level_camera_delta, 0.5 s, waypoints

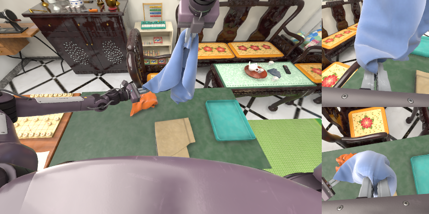R 110 211 449, 1 89 45, 100 0 -4, 6. L -85 514 451, 82 28 50, 48 15 -87, 4. Base. Head 2 58. Camera 1552, 0 85 53, 100 0 0

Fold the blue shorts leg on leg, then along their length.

R506518496500500500499 L450440480502496516503
